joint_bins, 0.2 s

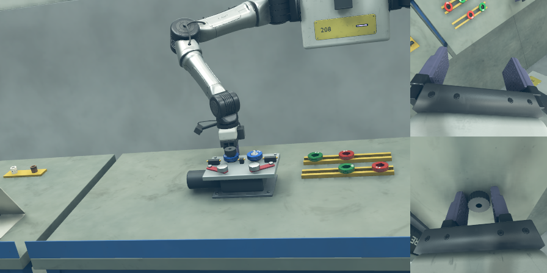R joints 89 56 -122 95 -95 57 126, 498 -373 14, 0 0 -100, -100 -9 0, 40. L joints 91 41 -49 108 103 -99 -147, 475 154 477, 19 -47 -86, -65 -72 25, 94. Torso joints 410. Camera 2086 7 710, -90 -26 -35, -22 96 -16

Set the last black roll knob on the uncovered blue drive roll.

128 128 128 128 128 128 128 71 128 128 128 128 128 128 128 255 128
